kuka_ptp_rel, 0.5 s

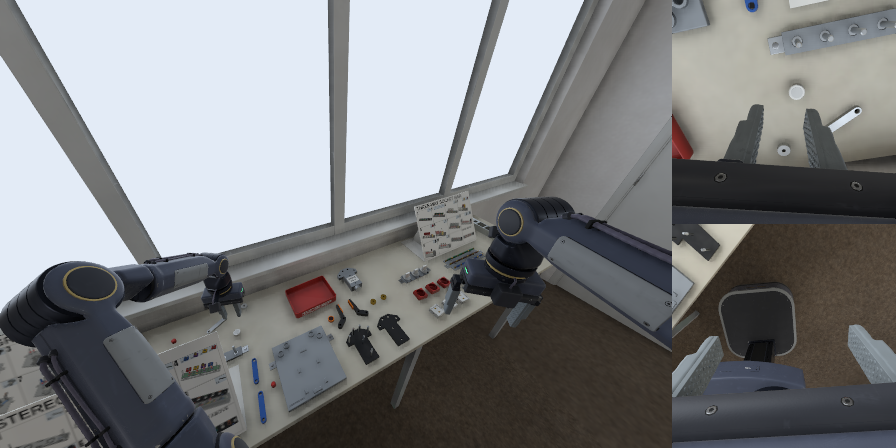R joints -13 8 5 91 -20 88 20, 399 -197 429, 0 0 -100, 0 -100 0, 110. L joints 55 34 31 91 -42 56 -162, 426 472 162, 0 0 -100, -42 91 0, 35. Torso joints 597. Base. Camera 58 22 830, 81 20 -55, 24 -97 0

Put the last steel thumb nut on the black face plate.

R: PTP_REL {A1 0.00, A2 -0.08, A3 0.00, A4 0.07, A5 0.01, A6 0.00, A7 0.00}
L: PTP_REL {A1 -6.55, A2 15.92, A3 -4.32, A4 -26.69, A5 0.62, A6 7.89, A7 5.42}
